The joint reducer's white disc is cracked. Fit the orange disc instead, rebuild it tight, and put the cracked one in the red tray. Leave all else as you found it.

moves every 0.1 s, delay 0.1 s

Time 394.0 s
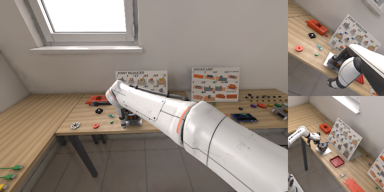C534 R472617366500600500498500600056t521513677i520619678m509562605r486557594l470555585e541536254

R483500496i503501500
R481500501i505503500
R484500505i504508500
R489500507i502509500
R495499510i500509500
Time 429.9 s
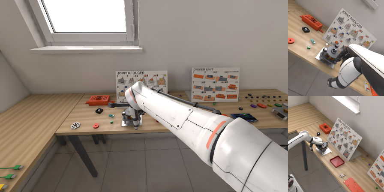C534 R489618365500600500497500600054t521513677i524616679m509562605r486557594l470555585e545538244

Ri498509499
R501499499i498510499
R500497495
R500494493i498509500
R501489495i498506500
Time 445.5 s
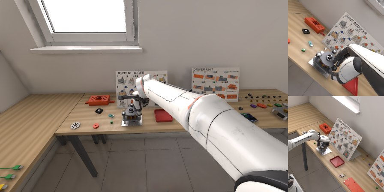C534 R491618381500600500477500597036t521539677i533598679m509594678r486557594l470555585e538536254

R501502500500493501500i501497500
R501501499i501497500
hold
Rt500501500i500496499
Rt500505500i499492499m500495500
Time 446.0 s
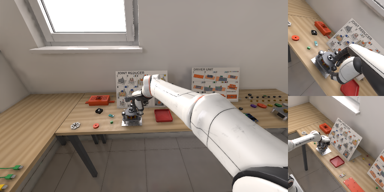C534 R491618381500600501463499593034t521539677i535595679m509594678r486557594l470556585e537536254

R500501499
Rt500505500m500495500
Rt500505500i500496500m500495500
Ri500496500m500495500
Rt500505500i500496500m500499500
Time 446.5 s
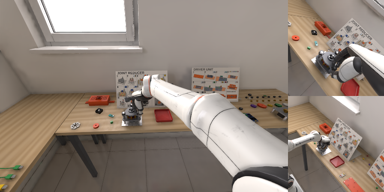C534 R491618381500600501463499593021t521545677i534587678m509589678r486557594l470556585e537536254

Rt500502500i500501500
Rt501512496i499495498m499493497r500500498l500500498
Rt502522492i498489496m499487495r500500496l501500496
Rt503529489i497484495m499483493r500500496l501501496
R500501499499506500500r500500496l501501496
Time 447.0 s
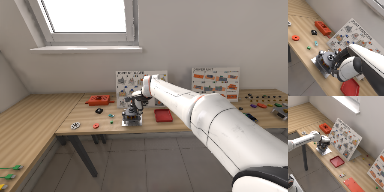C534 R491618381500600501463499593015t522550676i534585678m509586678r486557591l470556582e537536254

R500501499499516500500t503528489r500500496l501501496
R500501498499521500500r500500496
R500501498499523500500r500501496l500501497
R499501498499525499500r499501496l500501497
R499502498499528499500
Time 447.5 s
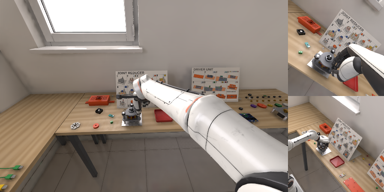C534 R491618381499600500496500600014t521550676i534585678m509586678r486558585l470557576e538536254

R499502498499531499500r499501497l500501497
R499502499499529499500
R499501499499518499500
Rr500502498l500501499
hold
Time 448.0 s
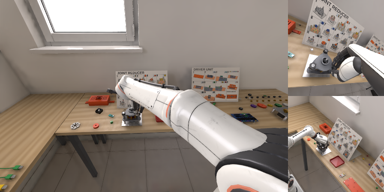C534 R491618381499600501539499592014t520550676i534584678m509587678r486558581l469559573e535535260

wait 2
Rt502514496i499493498m500492497
Rt499500500i500499500m500499500
Rt500499500i500501500m500501500
Rt500499500i500502500m500501500
Rt500498500i500502500m500501500
Rt500498500i500503500m500502500
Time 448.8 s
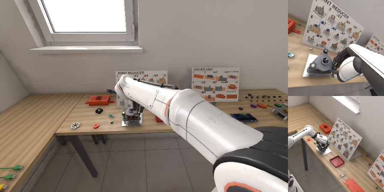C534 R491618381500600501539499592018t520548676i534586678m509589679r486560580l469560573e535535261

Rt501492500i499508500m500507499r500500504l501497503
Rt501492500i499509500m500507499r500498505l500498504
Ri499510500r500496507l501497508
Ri500508501m500499500r500498508l500499505
R501501500500493500500i500506501
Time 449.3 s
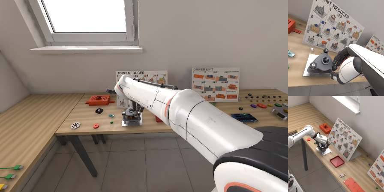C534 R491618381500600500539500592034t521540676i533594677m509597678r486557586l469556579e535535261

R502501500500480500500r500501505l501500502
R502501499500471500500r500500503l501500502
R502501500500470500500i501503501r500500503l501500502
R502501500500473500500i502501501l500500502
R502501500500476501500i502500501l500500502
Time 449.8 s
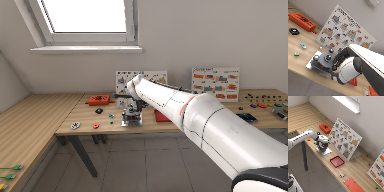C534 R491618381501600500498500600036t521539676i533598678m509594678r486557593l470556582e538536256

R502501500500477501500i501498501
R502501500500478501500l501499501
R501501500500486501500i500497500
hold
Ri501497500
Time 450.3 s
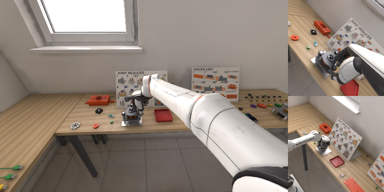C534 R491618381500600500464500593035t521539676i533597679m509594678r486557594l470555584e537536254

R499501498500499500500i501497500
Ri501496500
hold
R500501499i500495499m500499500
Rt501503500i500492499m500495500
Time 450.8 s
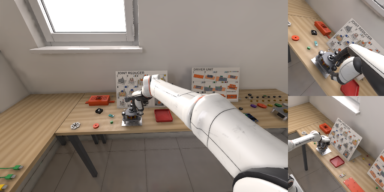C534 R491618381500600501463499593033t521539676i534593679m509594678r486557594l470555584e537536254

hold
Rt501503500m500495500
Rt500503500i499500500m500495500
Rm500495500
Rt500503500m501500500
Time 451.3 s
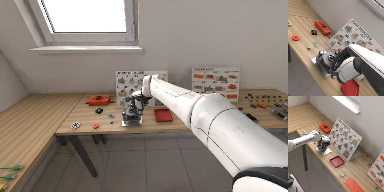C534 R491618381500600501463499593023t521543676i534587678m509588678r486557594l470555584e537536254

Rt500503500
Rt500503500
Rt500503501
Rt500503501
Rt500504500
R501501499499501500500t500501500m499499500
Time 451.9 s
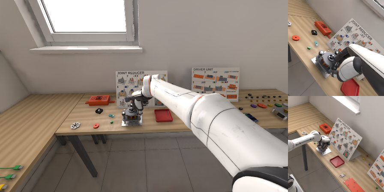C534 R491618381500600501463499593019t522547677i534588678m509588678r486557594l470555584e537536254

R500501499499508500500t500510497i499495499m499494498r500500498l500501499
R500501499499517500500t502521493i498489497m499489496r500500496l500501497
R500501499500522500500t504531488i498485495m499484493r500500496l501501496
R500501499500523499500r500500496l501501496
R500501499499525499500i498486495m499484493r500500496l501501496
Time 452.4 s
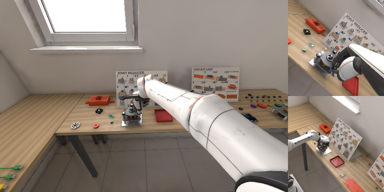C534 R491618380499600500484500599014t520551676i533585678m509588678r486557591l470556582e538536254

R500501499499528500500r500500496
R500501499499532499500r500501496l500501497
R500501499499529499500m500483493r500501496l500501497
R500501499500516499500
Rt509528490r499501496l500501497
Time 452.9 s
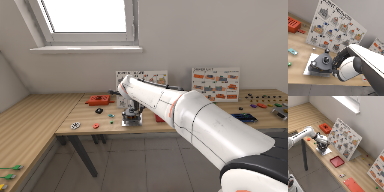C534 R491618381499600501535500594013t517552676i534584677m508588678r486558585l470558576e536535260

hold
Rt511528489r499501497l500501498
hold
R501501499499501500500t511528489m499482492r500502499
hold
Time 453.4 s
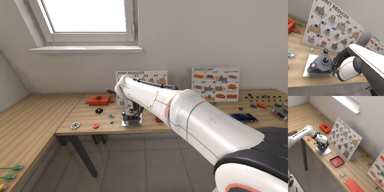C534 R491618381500600501539499592013t518552676i535584677m509588678r486559580l469559573e535535261

hold
Rt508519494i497492497m499488495r500501499
Rt502504499i499498499m500497499r500499500
Rt500499500i500501500m500501500
Rt500499500i500501500m500501500
Rt501498500i500502500m500501500
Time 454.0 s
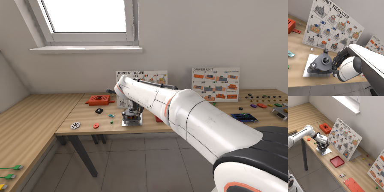C534 R491618381500600501539499592017t517550676i535585677m509590679r486559580l469559573e535535261

Rt501498500i500503500m500502500
Rt502490500i500508500m500506499r500499503l500499502
Rt502490500i500511501m500507499r500497504l500499504
Rt502492501i499512502m500504500r500499508l501497507
Rt502497500i499510502m500499500r500499506l501499504
R502500500500496500500t502499500i499509502m500496500l501497505
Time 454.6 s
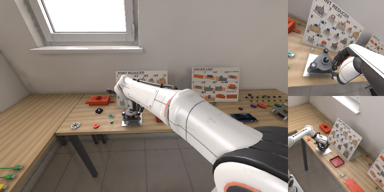C534 R491618380500600501539499592034t519540676i534593677m509598678r486557585l469558577e535535261

R502501500500484500500t501500500m500497500r500500503l501498504
R502501500499473500500r500500503
R502501500499469500500r500500503l500500502
R502502500500471501500i501502501r500500503l500501502
R502502500501476501500i501500501
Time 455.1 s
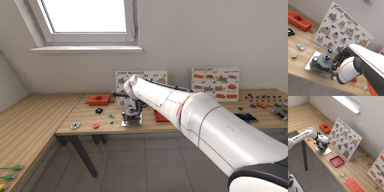C534 R491618380501600499506500600037t521539676i532601678m509594678r486556591l470555583e537536256

R502502500500478501500i501498500
R502502500500478500500i501497500
R501502500500482500500i501496500
Ri501496500
hold
